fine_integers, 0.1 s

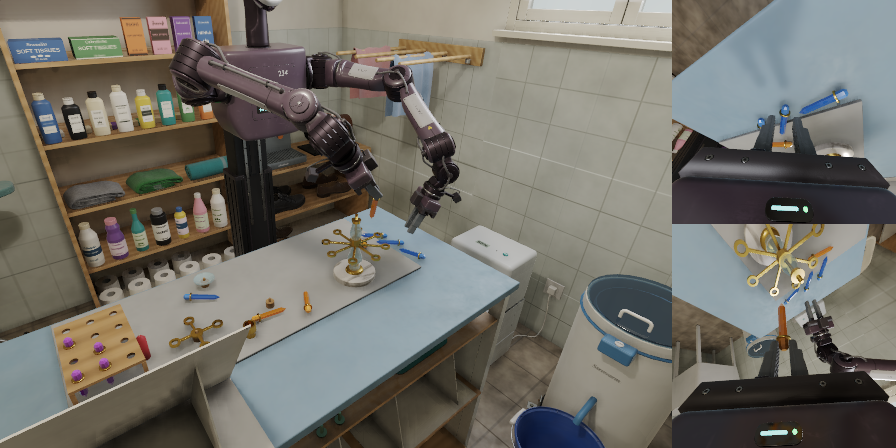R 665 -44 1119, 2 65 -76, -87 38 31, 14. L 569 216 887, -23 -35 -91, 84 -55 0, 24. Base. Camera 1290 -660 1521, -68 54 -49, 62 79 1
66502,-4414,111857,-13288,22852,8346,1380,56883,21603,88666,25376,13708,-5527,2448,0,0,0

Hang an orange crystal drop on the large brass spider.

67222,-3971,107396,-17090,19314,7819,646,56859,21587,88677,25384,13715,-5518,2448,0,-3,5
